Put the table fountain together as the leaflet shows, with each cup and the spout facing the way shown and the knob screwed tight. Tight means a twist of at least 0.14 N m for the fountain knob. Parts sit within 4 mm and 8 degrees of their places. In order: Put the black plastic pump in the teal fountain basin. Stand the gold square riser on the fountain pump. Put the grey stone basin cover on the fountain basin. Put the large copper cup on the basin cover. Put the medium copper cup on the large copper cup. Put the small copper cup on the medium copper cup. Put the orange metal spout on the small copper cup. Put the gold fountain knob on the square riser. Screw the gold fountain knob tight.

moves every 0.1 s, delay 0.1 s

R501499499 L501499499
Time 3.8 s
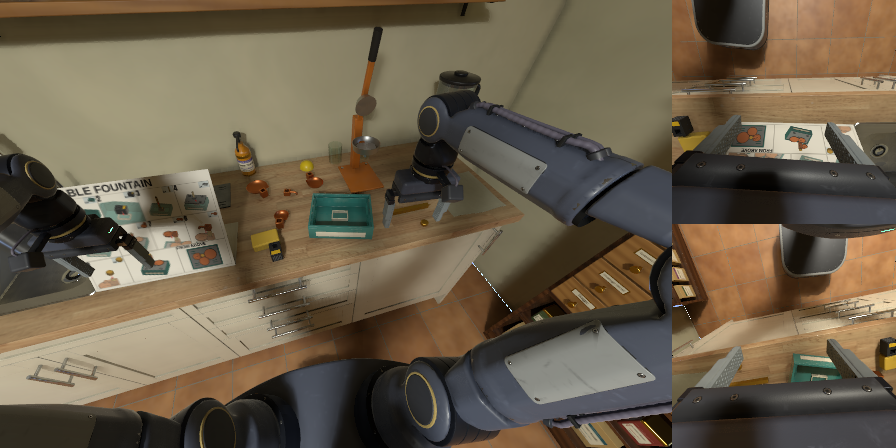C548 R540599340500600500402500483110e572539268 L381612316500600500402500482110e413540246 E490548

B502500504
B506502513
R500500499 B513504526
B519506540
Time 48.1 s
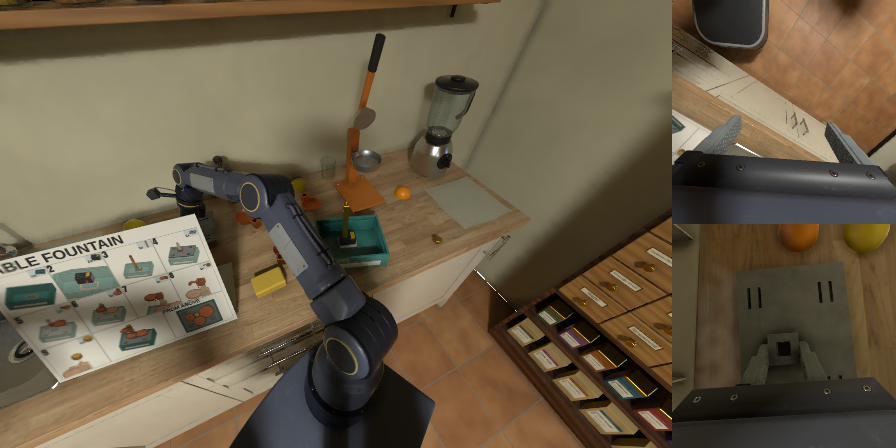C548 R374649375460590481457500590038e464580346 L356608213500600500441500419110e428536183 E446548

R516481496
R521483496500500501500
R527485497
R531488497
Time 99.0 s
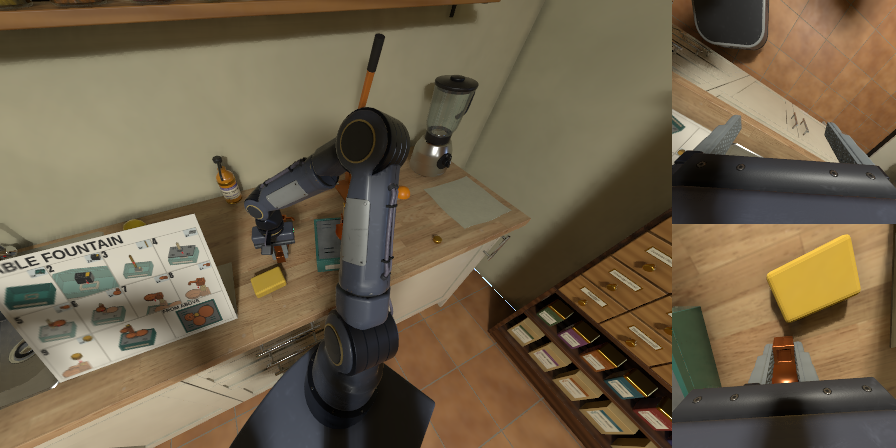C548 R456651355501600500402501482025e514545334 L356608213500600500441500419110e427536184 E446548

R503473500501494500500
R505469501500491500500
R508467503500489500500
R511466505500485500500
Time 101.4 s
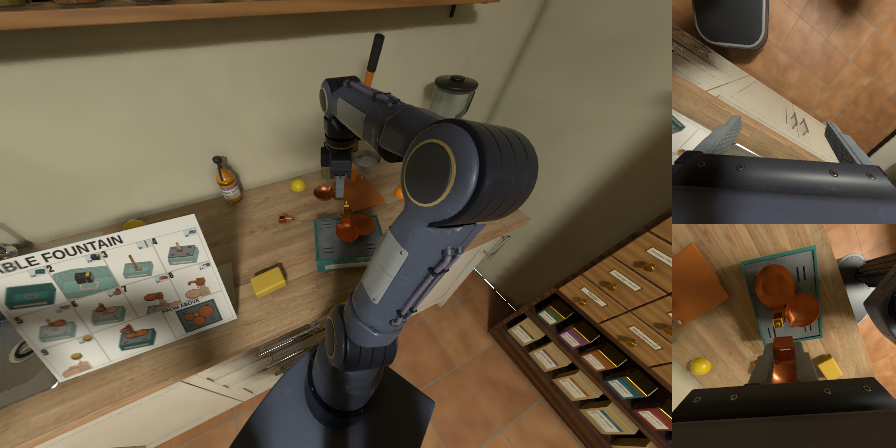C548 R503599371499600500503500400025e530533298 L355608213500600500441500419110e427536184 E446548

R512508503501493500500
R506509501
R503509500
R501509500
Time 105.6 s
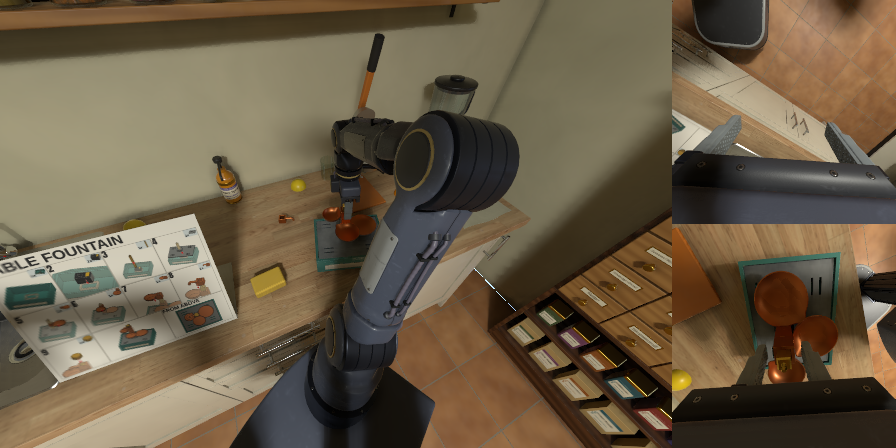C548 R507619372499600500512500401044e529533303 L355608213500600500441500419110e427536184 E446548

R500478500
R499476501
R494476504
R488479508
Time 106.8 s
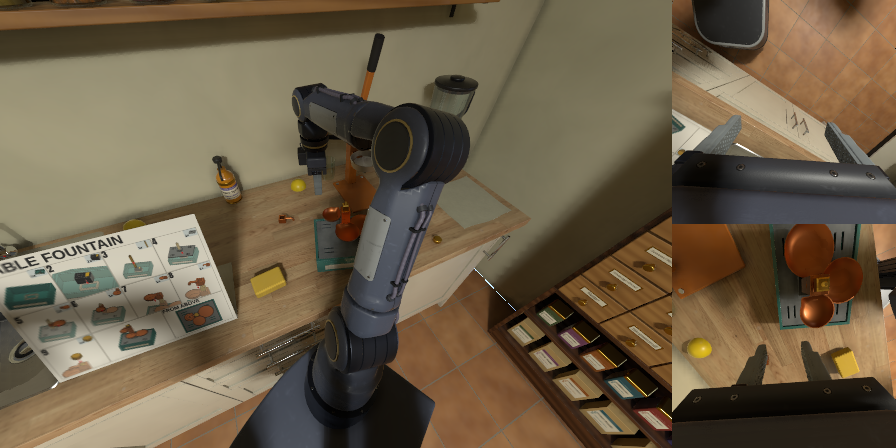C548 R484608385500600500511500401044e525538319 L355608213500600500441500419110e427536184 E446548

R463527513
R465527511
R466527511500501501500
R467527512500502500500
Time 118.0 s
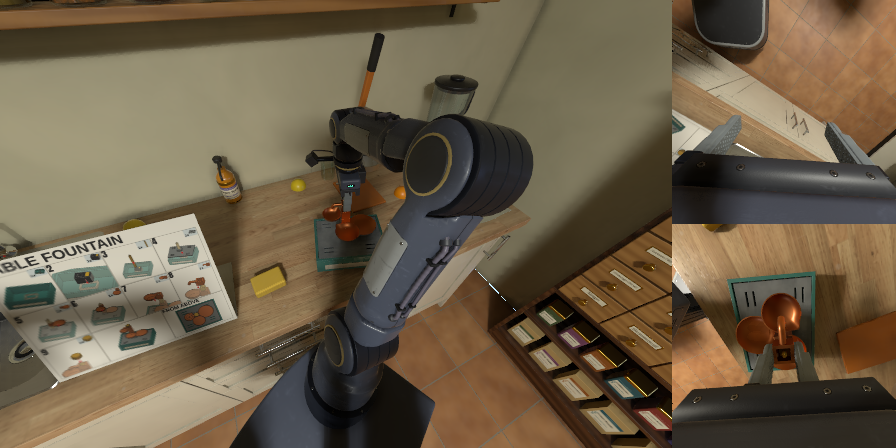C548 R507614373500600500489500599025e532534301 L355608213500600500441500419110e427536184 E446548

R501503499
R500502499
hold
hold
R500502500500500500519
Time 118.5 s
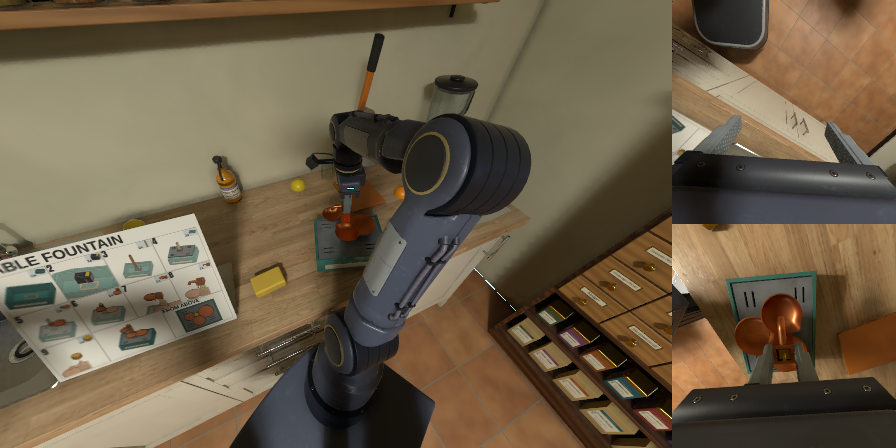C548 R507615373500600500489500599025e531534302 L355608213500600500441500419110e427536184 E446548

R500501500
hold
hold
R501500499
hold
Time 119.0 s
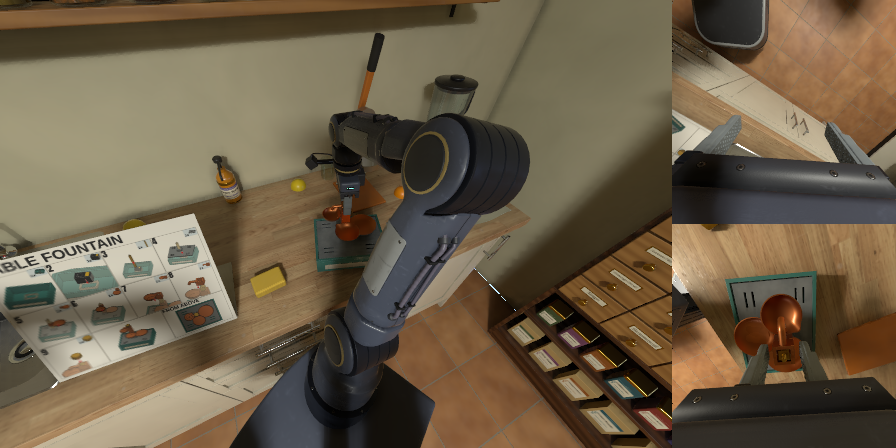C548 R506616373501600500489500599044e531534302 L355608213500600500441500419110e427536184 E446548

hold
hold
R500497500
R500494499
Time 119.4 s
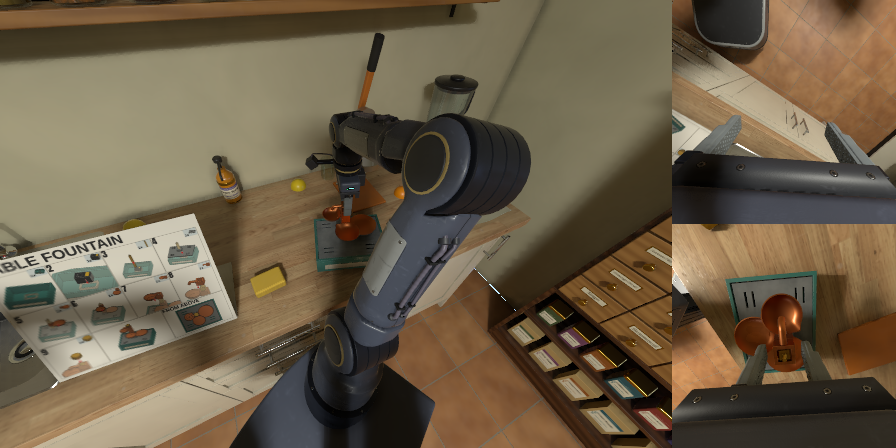C548 R507615373500600500489500599044e531534302 L355608213500600500441500419110e427536184 E446548

R500490499
R501487500
R502483500500499500500
R504481499500497500500
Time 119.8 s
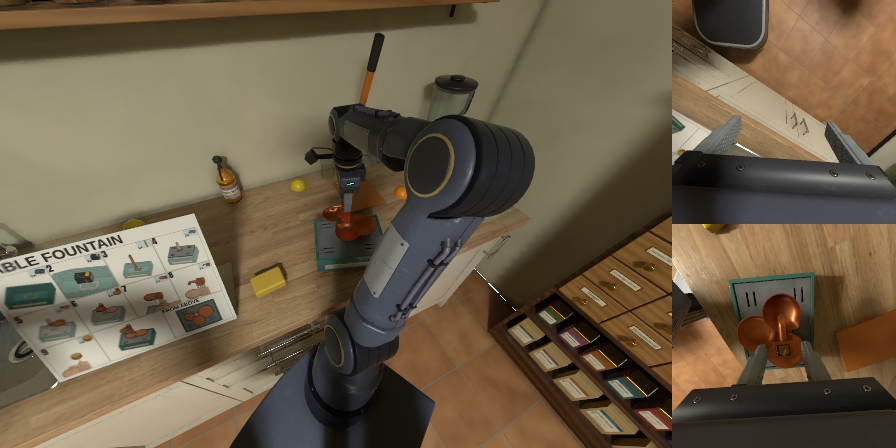C548 R507611373500600500489500599044e532534301 L355608213500600500441500419110e427536184 E446548

R508483499500495500500
R512487499500492500500
R518492499499488500500
R522497499500484500500
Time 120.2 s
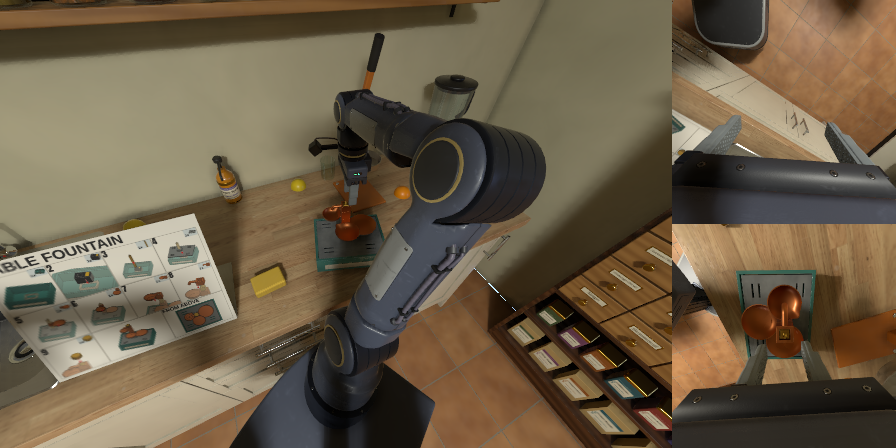C548 R510605373500600500479500598044e533533299 L355608213500600500441500419110e427536184 E446548

R525501500500482500500
R526503499500481500500
R527503499500481500500e497498495
R527502498500481500500
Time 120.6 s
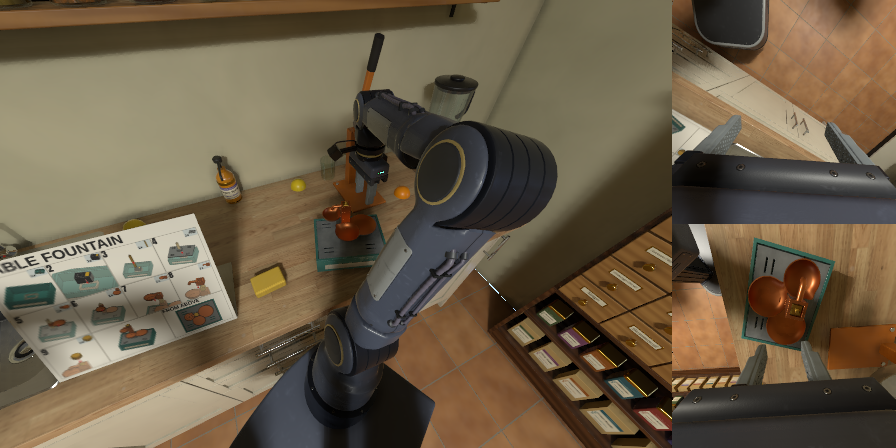C548 R520605372500600500454500589044e534533297 L355608213500600500441500419110e427536184 E446548

R527502499500481500500
R526503500500481500500
R526503500500481500500
R525503499500481500500
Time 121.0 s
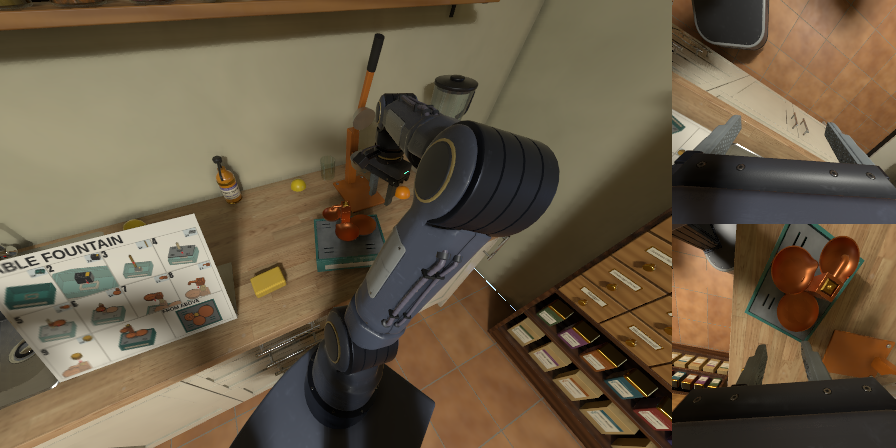C548 R531607372500600500432500573044e533533295 L355608213500600500441500419110e426536184 E446548

R526503498500481500500
R525503498500481500500
R525505499500481499500
R525508500501481499500
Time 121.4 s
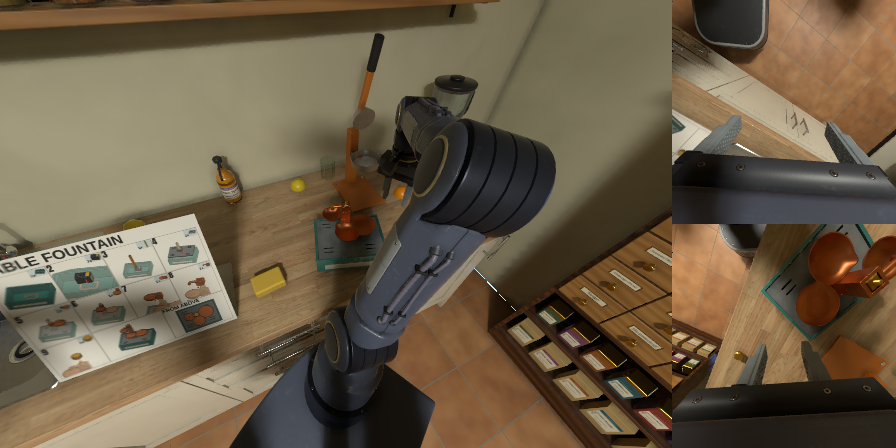C548 R541608372500600500414500552044e532533296 L355608213500600500441500419110e426536184 E446548

R524511500500481500500
R522512500500481500500
R522513501500481500500
R522514500500481500500
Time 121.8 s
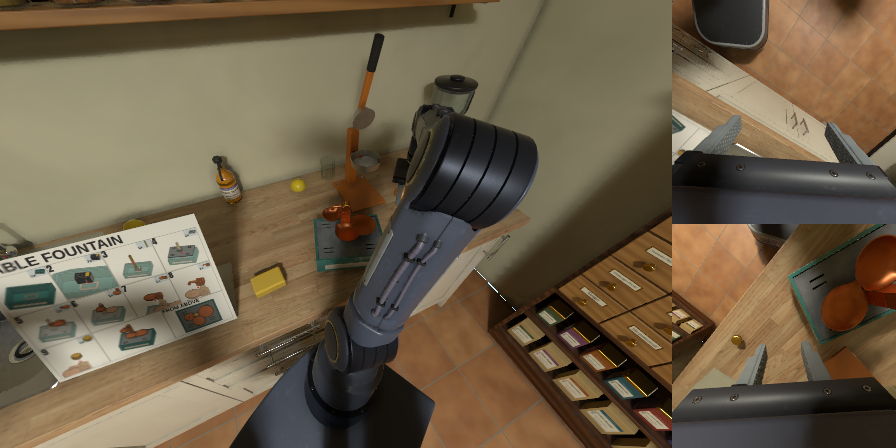C548 R551613372500600500403500526044e531533299 L355608213500600500441500419110e426536184 E446548

R523515500500481500500
R523515500501481499500
R522515500501481499500
R521516499500481500500
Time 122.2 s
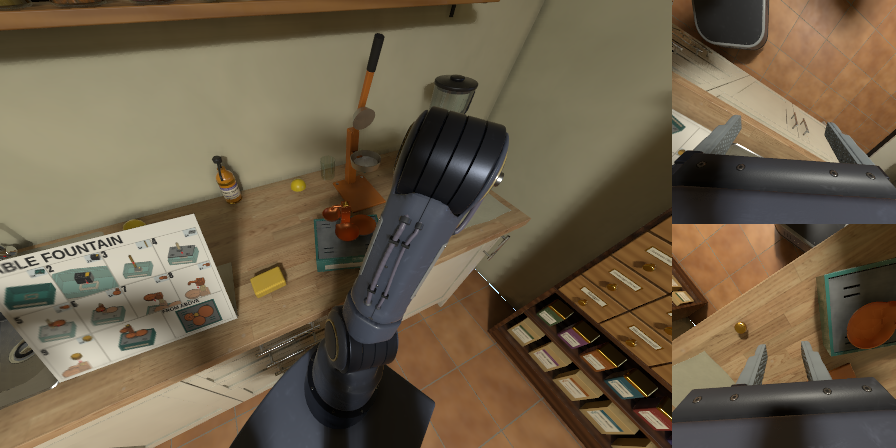C548 R561620372500600500400500498044e529534305 L355608213500600500441500419110e426536184 E446548

R521515500500481500500
R521515501500481500500
R520515501500482500500
R521515501500481500500
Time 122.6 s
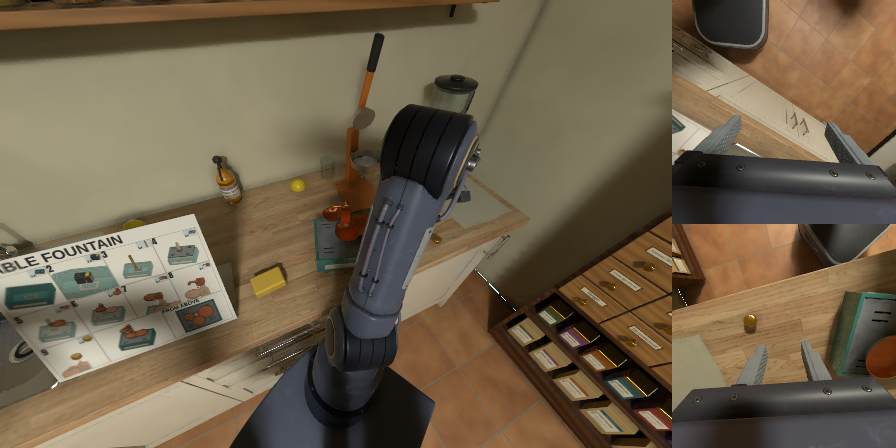C548 R569626373500600500404500471044e527536314 L355608213500600500441500419110e426536184 E446548

R521514501501481500500
R521513500501481499500
R520515499500482499500
R519516500500483500500
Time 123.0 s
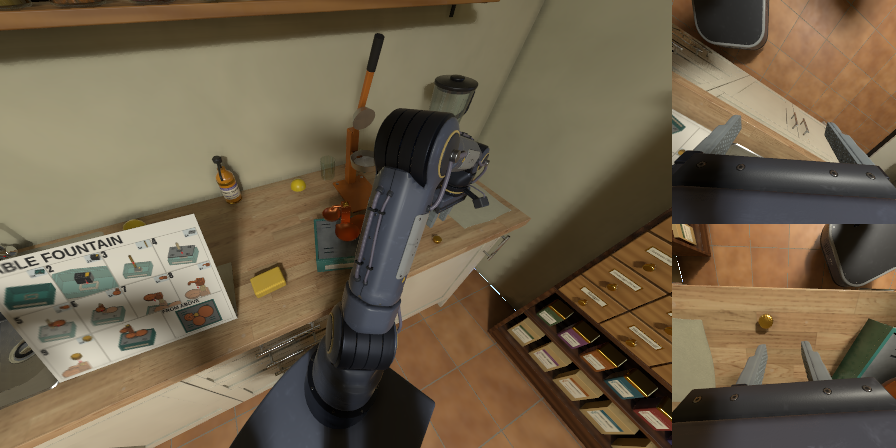C548 R578633373500600500416500446044e527540323 L355608213500600500441500419110e426536184 E446548

R517519500500484500500
R515520500500486500500
R510520501501488500500
R507520501501490500500
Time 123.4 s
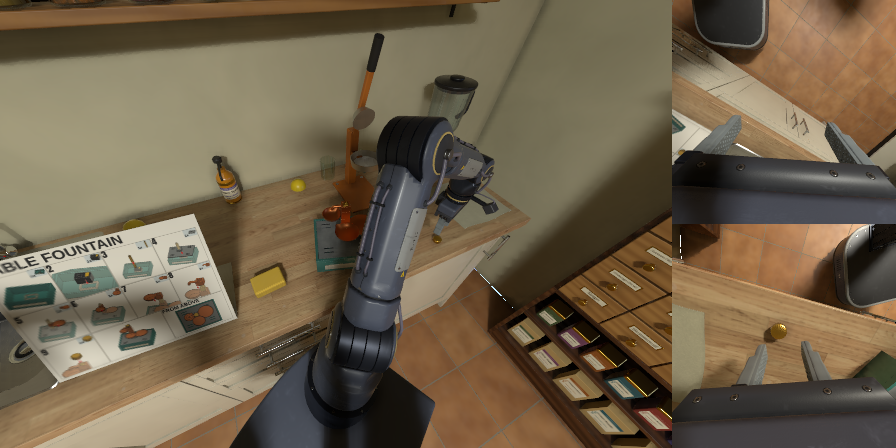C548 R587644374500600500430500429044e532548332 L358611214500600500441500419110e429539185 E446548

R504518500500491500500
R504515500500493499500
R503510500501496499500
R501506500500498500500
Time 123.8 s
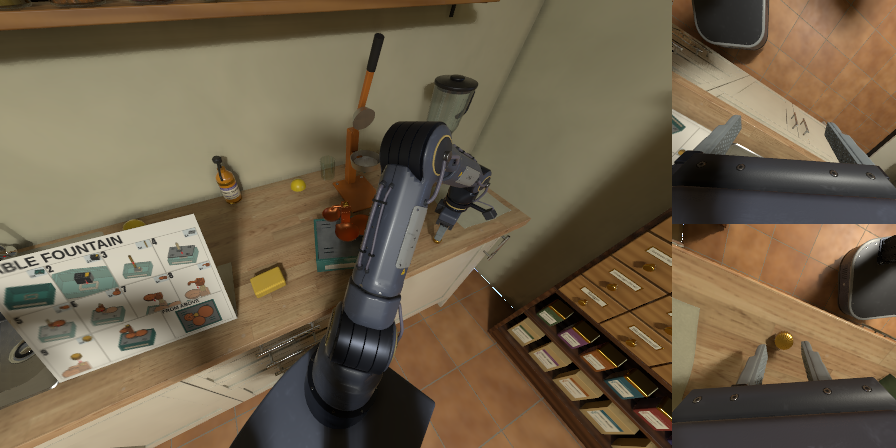C548 R589651375500600500439500421044e534552336 L358611214500600500441500419110e429539184 E446548

R501502500500499500500
hold
hold
hold
R500501498
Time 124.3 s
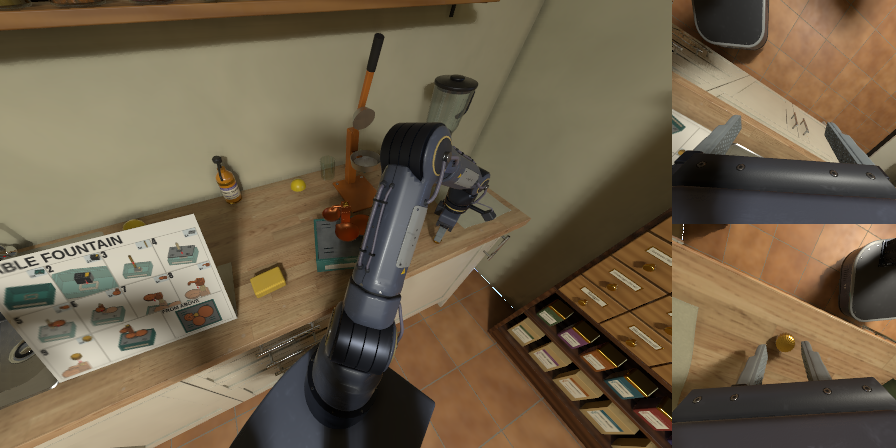C548 R589652375500600500440500420044e535553337 L358611214500600500441500419110e429539185 E446548

R500504498
R500508498
R499510498
R499511498
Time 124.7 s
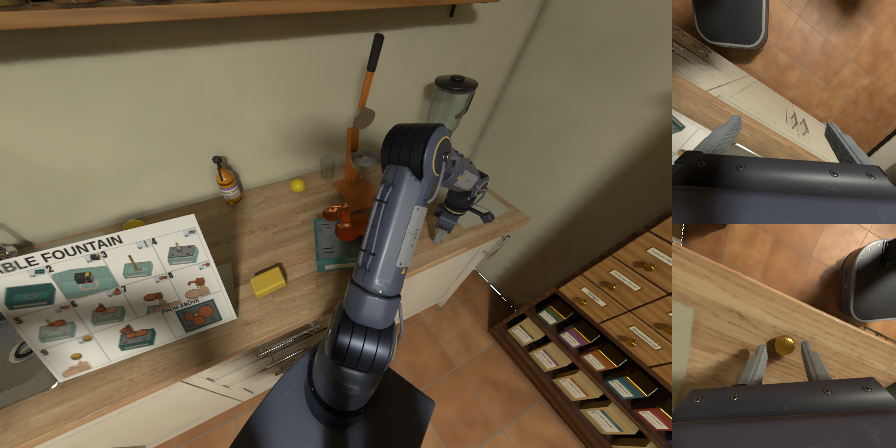C548 R587652374500600500440500420044e532551337 L355608213500600500441500419110e426536184 E446548

R499511499
R500509499
R500505499
R500502499
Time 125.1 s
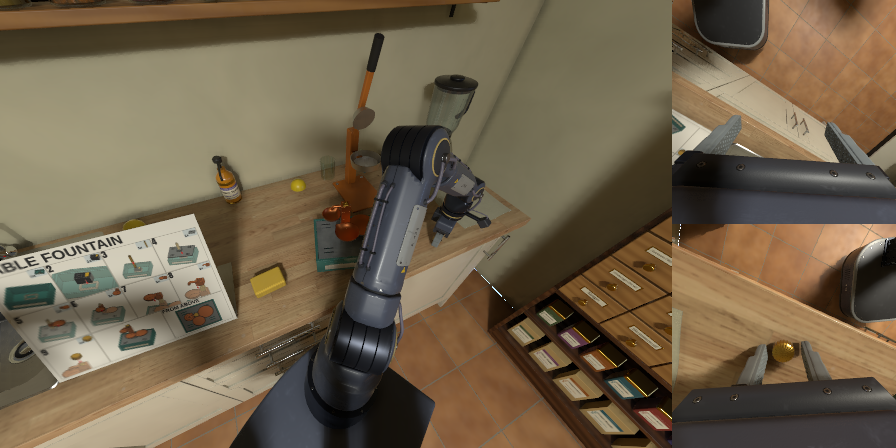C548 R589659374500600500440500420044e536555339 L358611214500600500441500419110e429539184 E446548

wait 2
R500499499500500500460
R500499499500500500460
R500499499500500500460
hold
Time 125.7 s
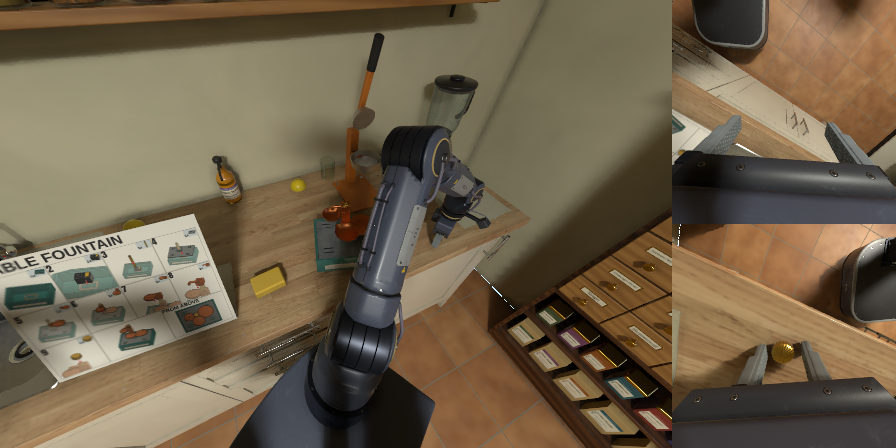C548 R589659374500600500440500420040e536555340 L358611214500600500441500419110e429539185 E446548

R500500500500500500467
hold
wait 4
R501497499500499500500
R501493499500498500500
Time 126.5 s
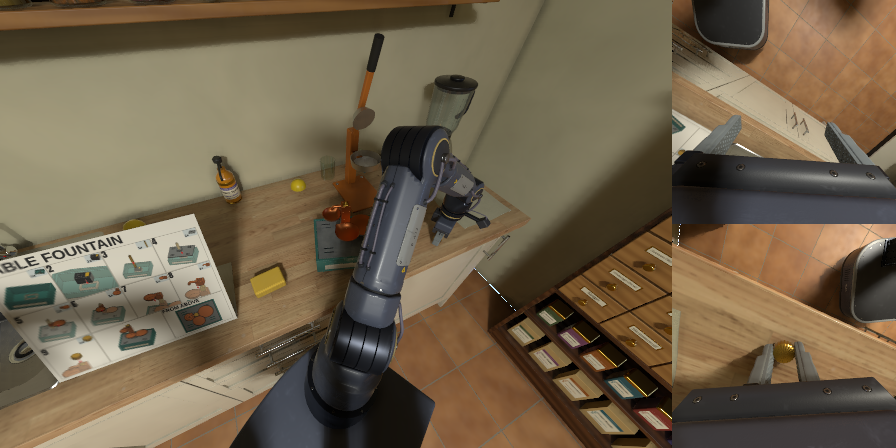C548 R586656373500600500440500420027e533553339 L355608213500600500441500419110e426536184 E446548

R501486500501496500500
R499480500501494500500
R497474499500492500500
R495471498499489500500
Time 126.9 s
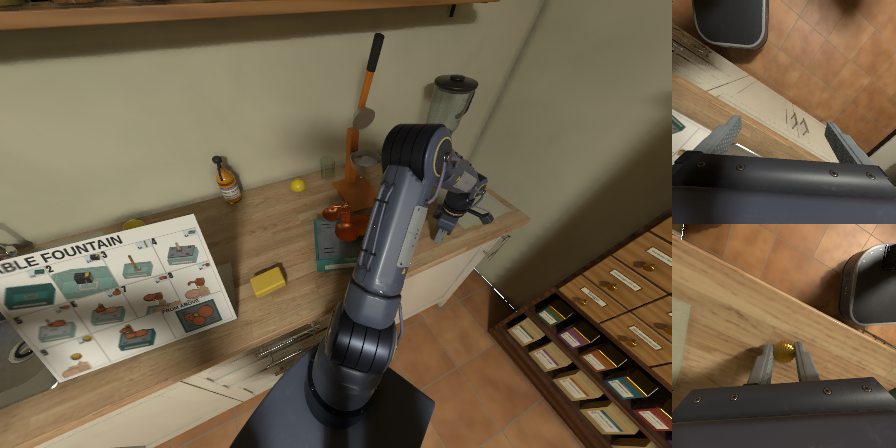C548 R589654375500600501444501417027e535553337 L358611214500600500441500419110e429539184 E446548

R492471499500487500500
R487471499500485500500
R483472498500483500500
R480472498500482501500
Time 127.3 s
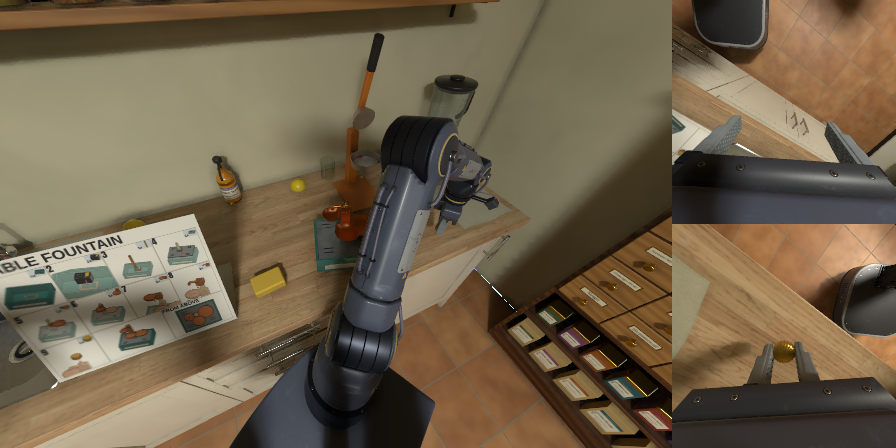C548 R585643375501600500460501408027e533547330 L358611214500600500441500419110e429539184 E446548

R481474498500482501500
R482474498500481500500
R481474498500481500500
R481473498500481500500
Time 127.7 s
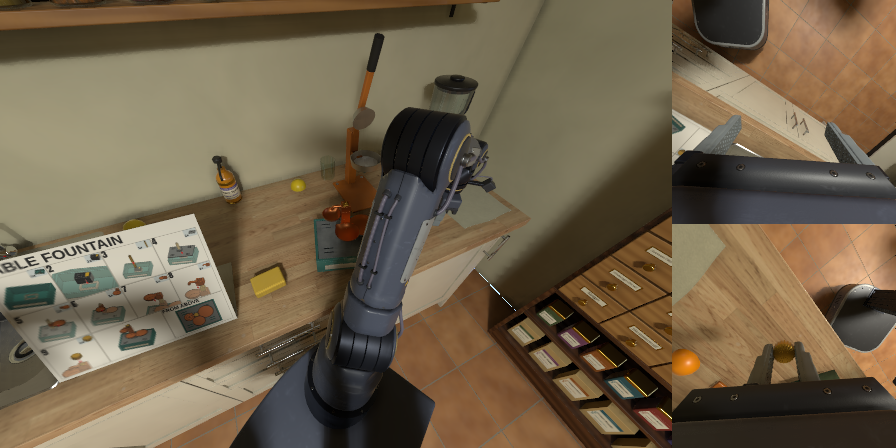C548 R575629373500600501486501401027e528538319 L355608213500600500441500419110e426536184 E446548

R481473499500482500500
R480472499500482500500
R478475499499481500500
R477479499499481501500
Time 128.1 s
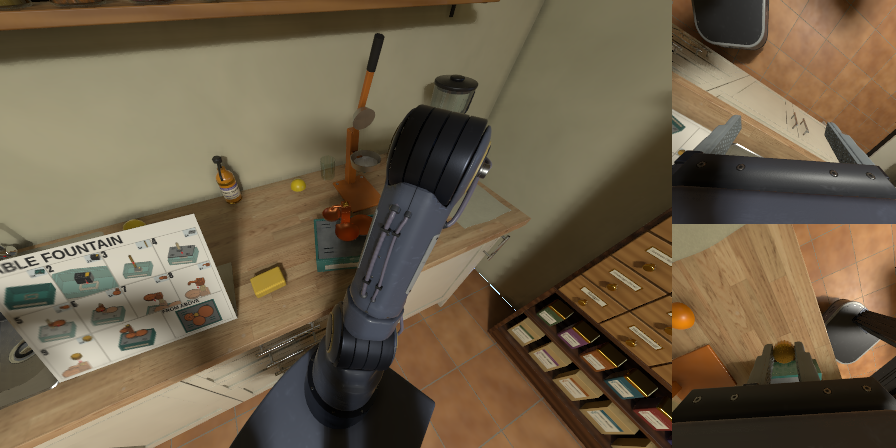C548 R566617373500600501514501401027e528535309 L355608213500600500441500419110e426536184 E446548

R476484500500482501500
R474487499500482500500
R473490499500482500500
R472492500500482500500
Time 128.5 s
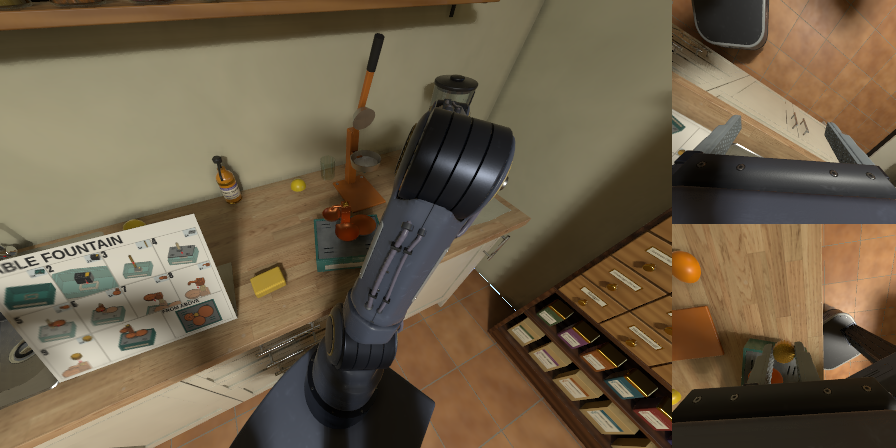C548 R556610373500600500540500408027e529533302 L355608213500600500441500419110e426536184 E446548

R470493500500481501500
R470493499500482501500
R471493498500482500500
R470493498500481500500
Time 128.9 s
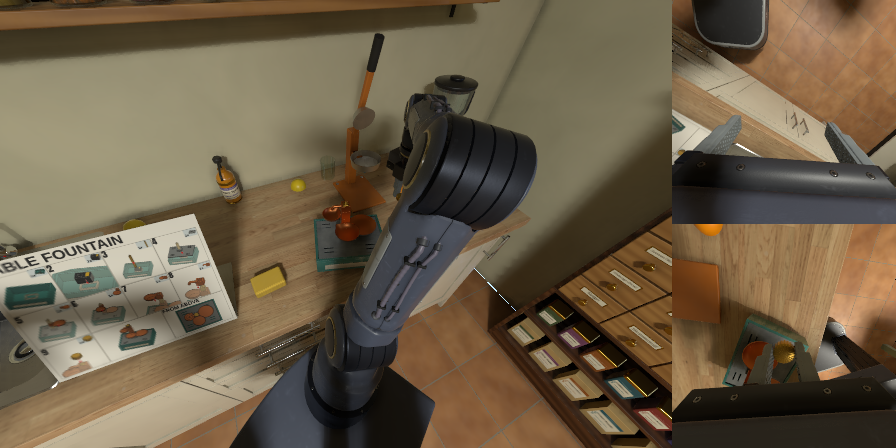C548 R544607373500600500563500422027e530533298 L355608213500600500441500419110e426536184 E446548

R470494498500482500500
R471495498500482501500
R470495499500482501500
R470494500500482500500
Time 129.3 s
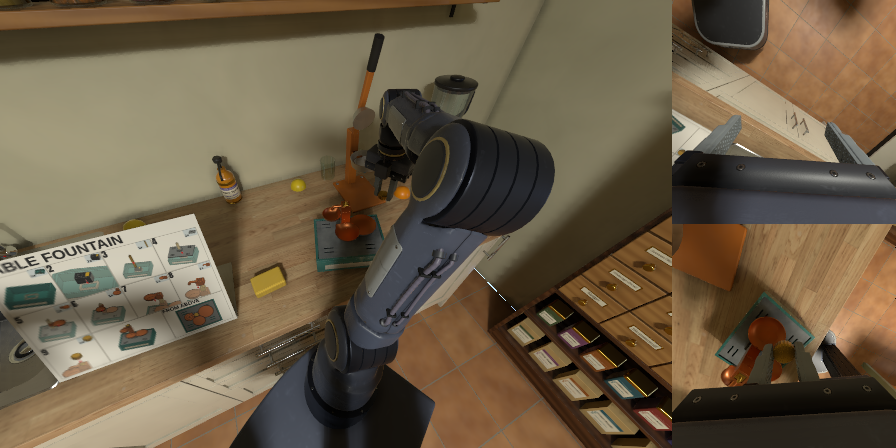C548 R531605372500600500582500442027e532533295 L355608213500600500441500419110e426536184 E446548

R470494500500481500500
R471494499500482500500
R474495499500483501500
R477497499500485501500
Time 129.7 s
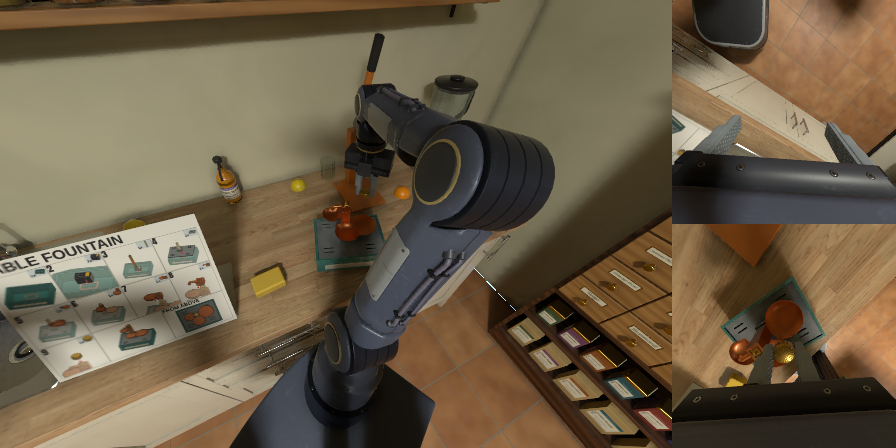C548 R518602373500600500594500466027e533533297 L355608213500600500441500419110e427536184 E446548

R481501499500487500500
R486504499500489500500
R490505499500491500500
R493506499500493501500
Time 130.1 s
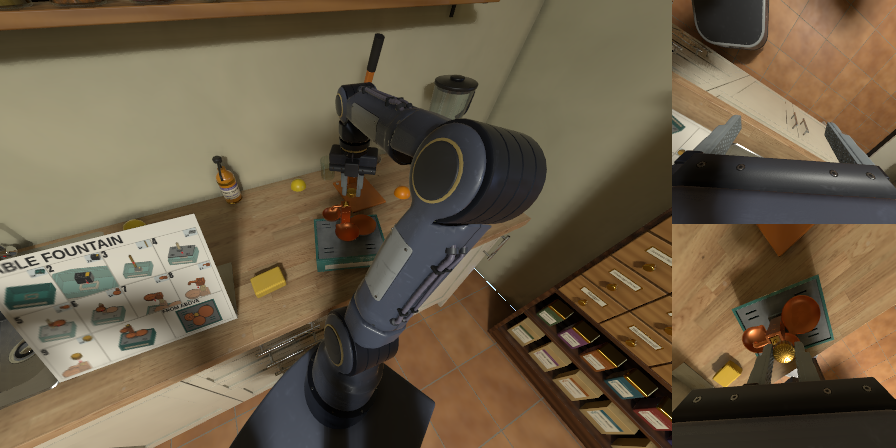C548 R510603373500600500599500486027e533533299 L355608213500600500441500419110e427536184 E446548

R495507499500494500500
R497506498500495500500
R498503498
R499501499501498500500
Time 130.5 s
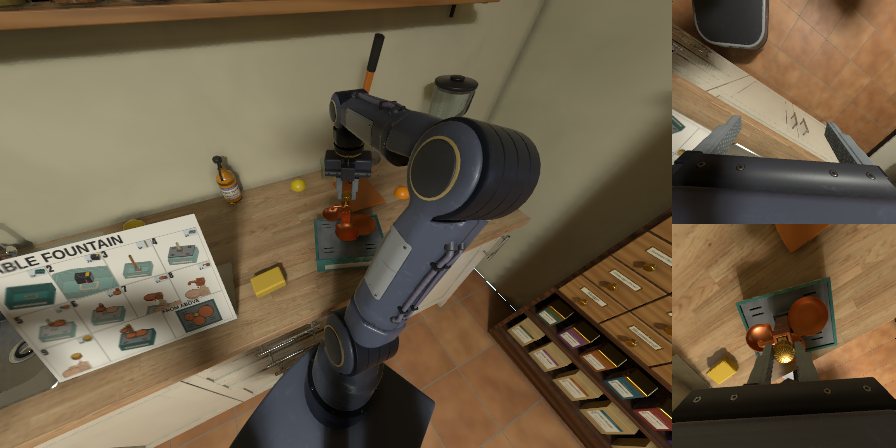C548 R507606372500600500600500495027e532534300 L355608213500600500441500419110e427536184 E446548

hold
hold
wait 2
R501500499
R501501500
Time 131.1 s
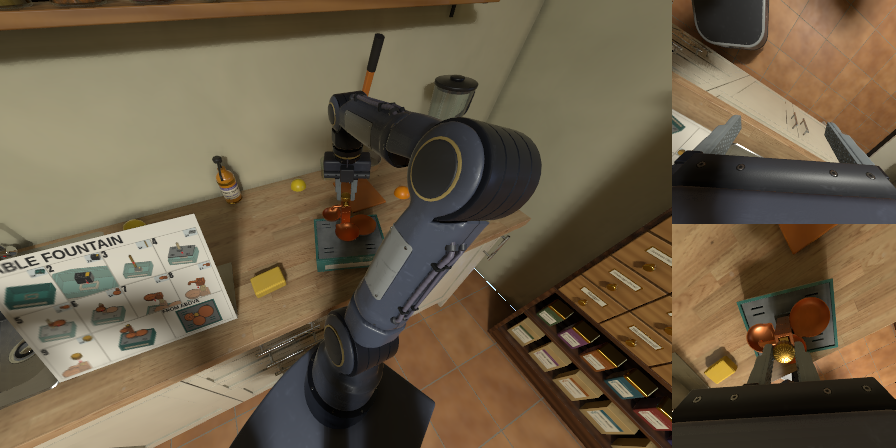C548 R506606372500600501600500497027e532534300 L355608213500600500441500419110e427536184 E446548

R502502500
R502502500
R501502499
R501502499
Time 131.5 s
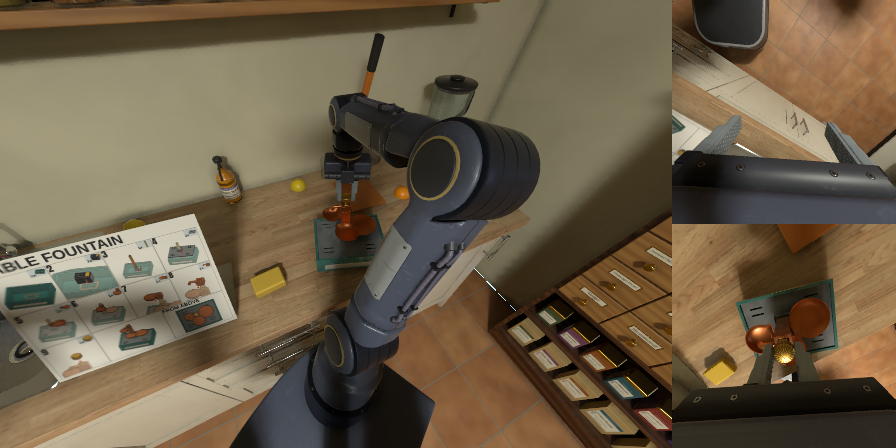C548 R507607372500600501600500497027e532534300 L355608213500600500441500419110e427536184 E446548

R501501500
R501501500
R500501500
hold
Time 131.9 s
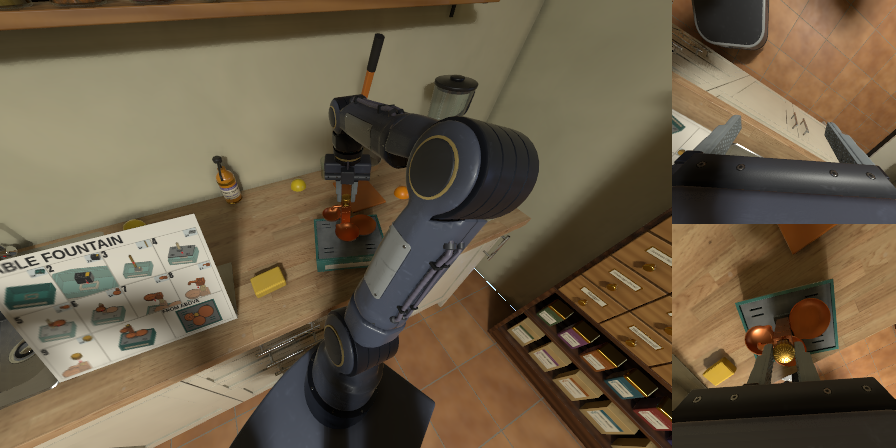C548 R507608373500600501600500497027e532534300 L355608213500600500441500419110e427536184 E446548

R501500499
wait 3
R501500500
hold
R501501499
hold
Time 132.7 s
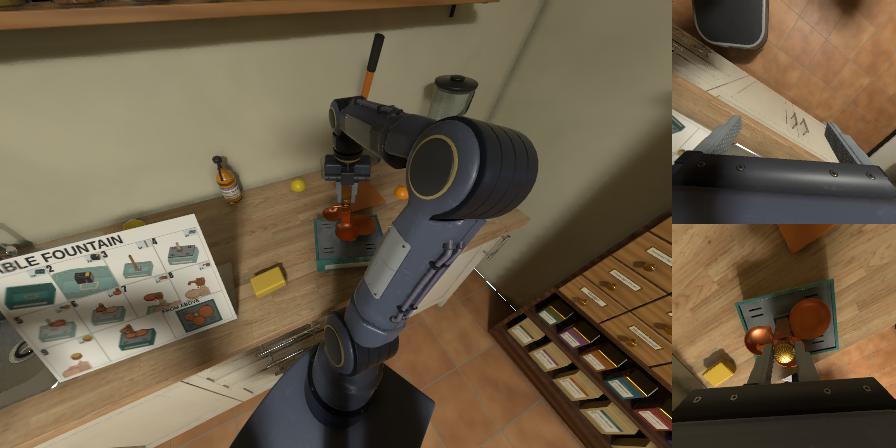C548 R507608373500600501600500497027e532534300 L355608213500600500441500419110e427536184 E446548

R501501499
hold
hold
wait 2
R501501499500505500506
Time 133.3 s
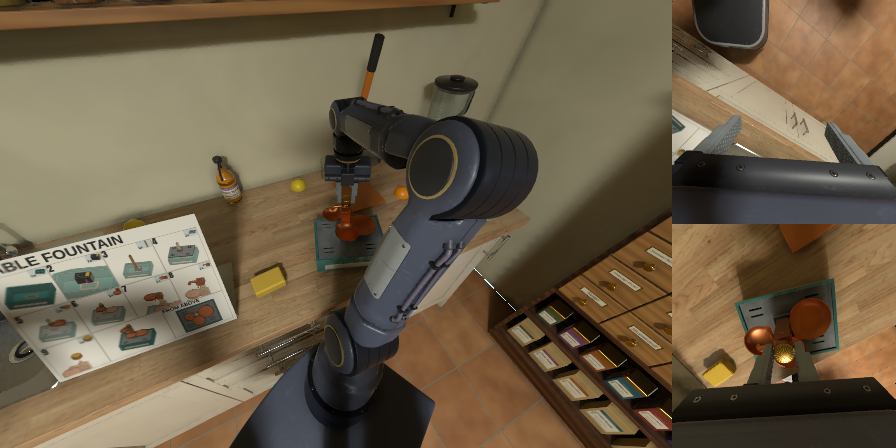C548 R507609373500600501600500497027e532534300 L355608213500600500441500419110e427536184 E446548

R501501499500511500500
R501501499500518500500
R501501499500524500500
R501501499500530500500
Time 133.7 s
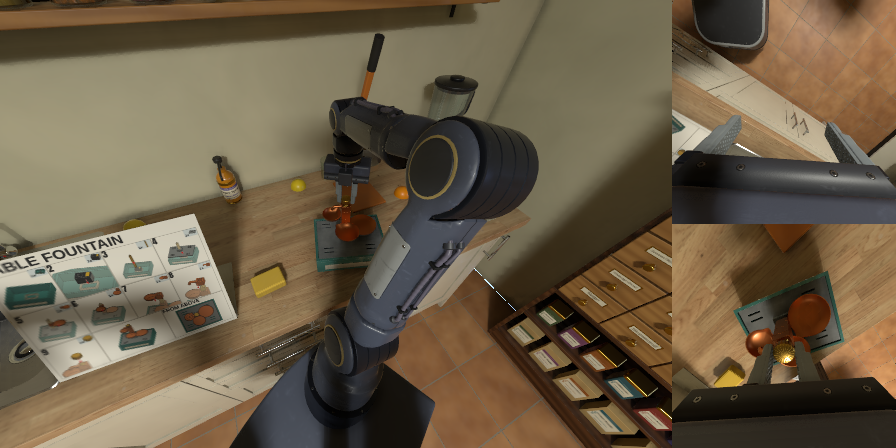C548 R507609373500600501597500478027e532534300 L355608213500600500441500419110e427536184 E446548

R501501499500535500500
R500501499500538500500
R500501499500538500500
R500501499500538501500
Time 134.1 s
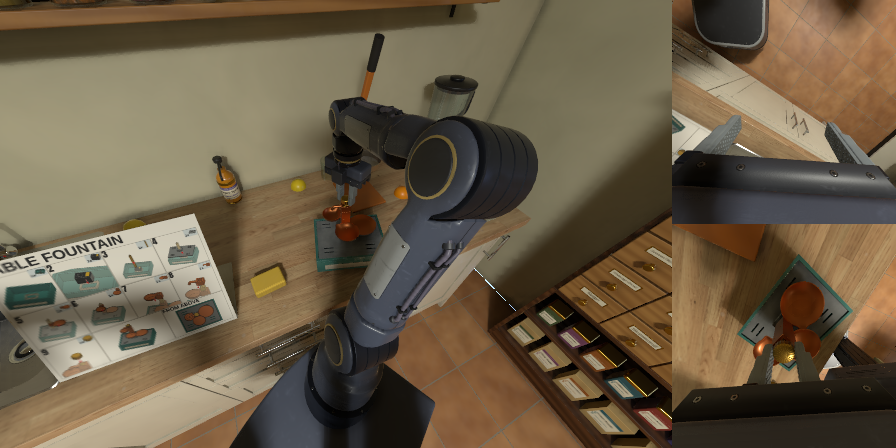C548 R507609372500600501574500433027e532533300 L355608213500600500441500419110e427536184 E446548

R500501500500538501500
R501501500500538500500
R501501499500538500500
R501501499500539500500
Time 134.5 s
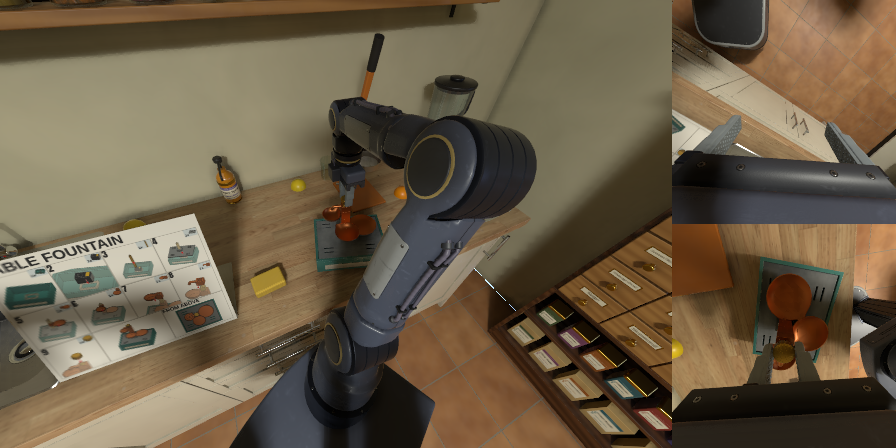C548 R507609372500600501528501404027e532533300 L355608213500600500441500419110e426536184 E446548

R501501499500539501500
R501502500500539501500
R501502500500539500500
R501502500499539500500
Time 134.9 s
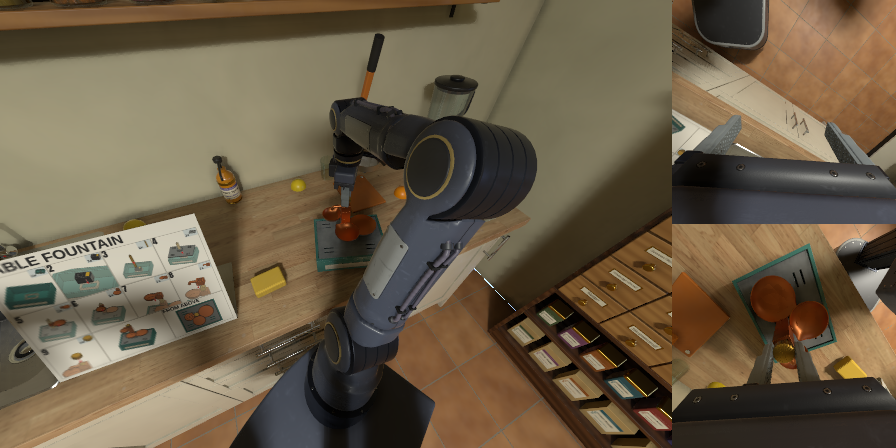C548 R507609372500600501473501404027e531533300 L355608213500600500441500419110e427536184 E446548

R501501500500539500500
R500501499500538500500
R500501499500539500500
R500501500500539500500
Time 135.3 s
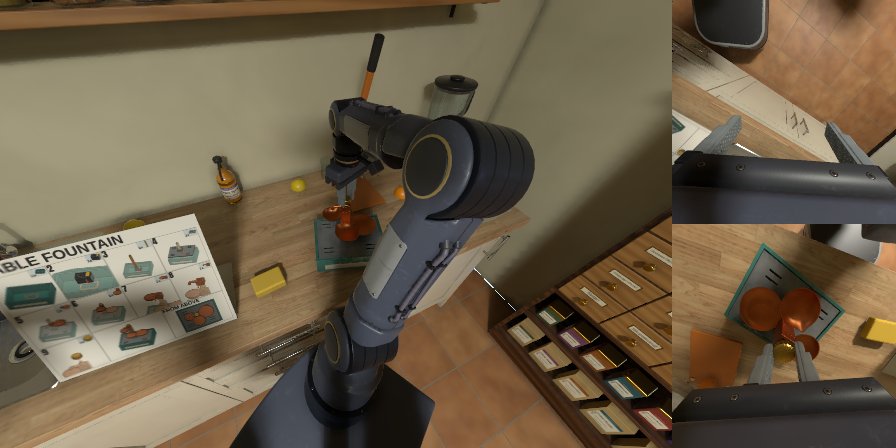C548 R506609372501600500427501432027e531533300 L355608213500600500441500419110e427536184 E446548

R501502500500539501500
R501502500500539501500
R500502499500538500500
R500502499500538500500
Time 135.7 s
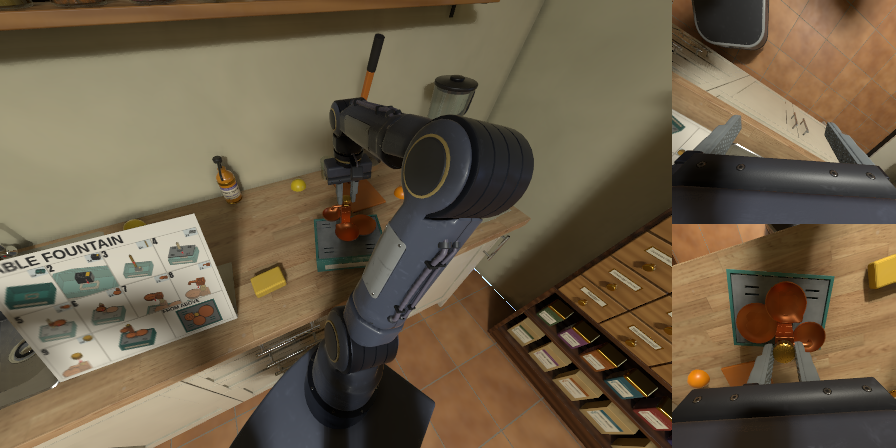C548 R506609373500600500402500481027e531533300 L355608213500600500441500419110e427536184 E446548

R500501500500539500500
R501501500500539501500
R501501500500538501500
R501501499500539500500
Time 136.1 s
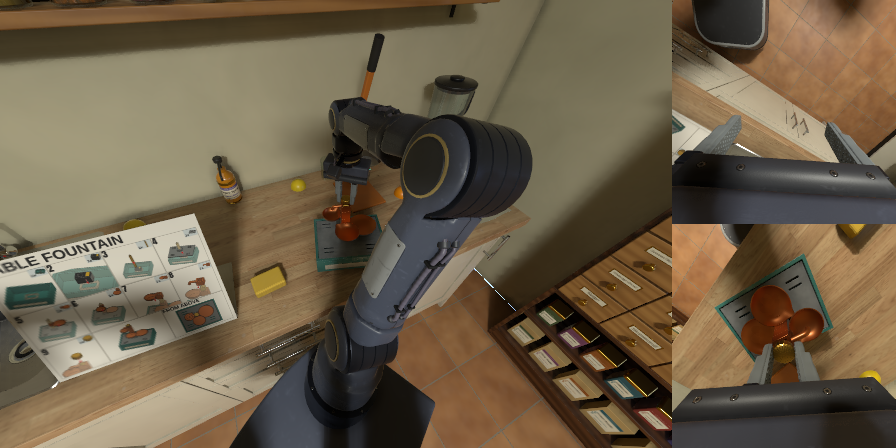C548 R506609373500600500406500535027e531533300 L355608213500600500441500419110e427536184 E446548

R500501499500539500500
R500501500500538500500
R501501500500538500500
R501501500500539501500
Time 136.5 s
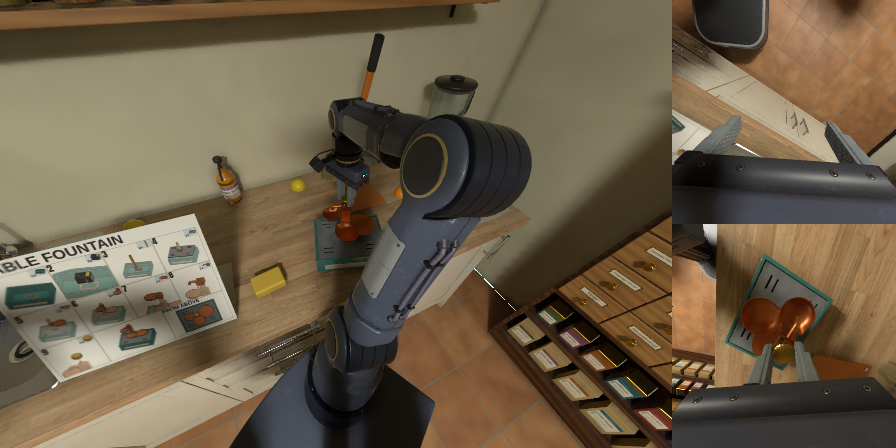C548 R506609373501600500439501579027e530533300 L355608213500600500441500419110e427536184 E446548

R500501499501539501500
R500501499501539500500
R501501500500539500500
R501501500500539500500
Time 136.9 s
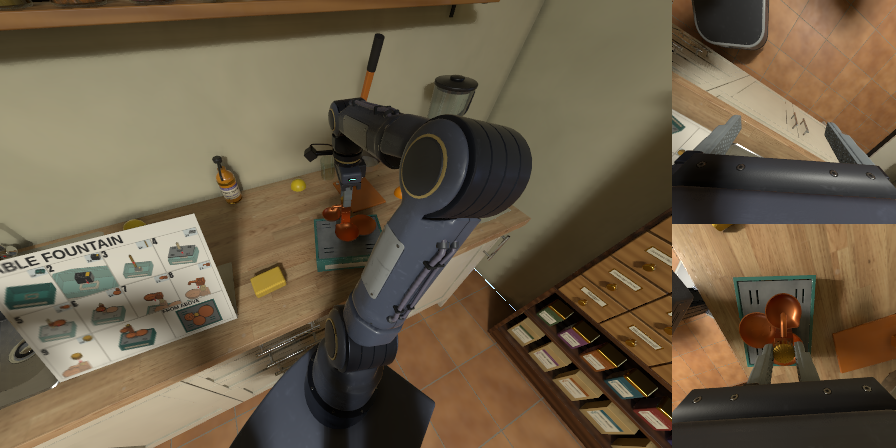C548 R506609373500600500490500599027e530533300 L355608213500600500441500419110e427536184 E446548

R501501499500539500500
R501501499501539500500
R501501499501538500500
R501501500500533500500
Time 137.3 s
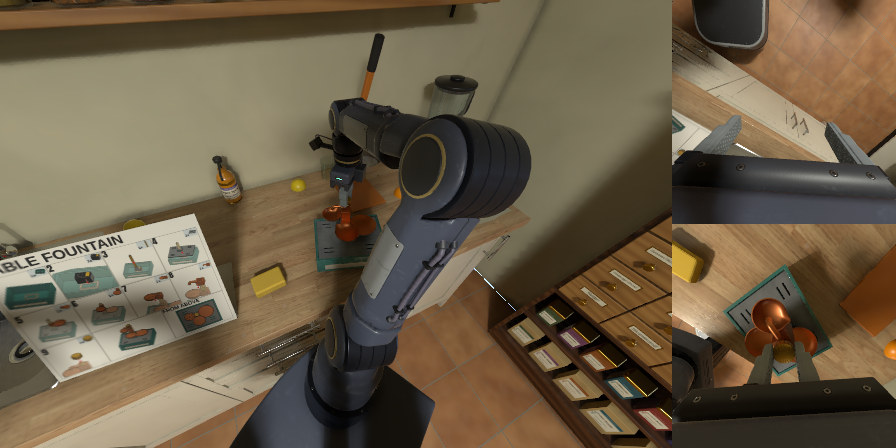C548 R507609373500600500544500590027e530533300 L355608213500600500441500419110e427536184 E446548

R501501500500529500500
R501501499500521500500
R501501499500515500500
R501501499500508500500
